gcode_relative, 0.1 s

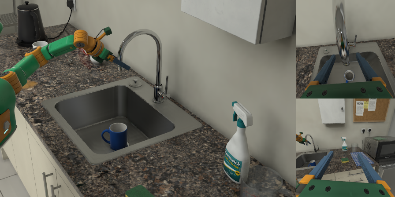R 246 -253 1245, 81 58 -7, 57 -81 -13, 80. L 372 543 1129, 53 57 -64, 72 -70 -3, 67. Camera 811 -968 1859, -19 85 -49, 98 22 1

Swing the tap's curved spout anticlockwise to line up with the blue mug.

T2 G91 G1 X-8.5 Y-8.0 Z-2.5 A0.0 B0.0 C0.0 S72.3
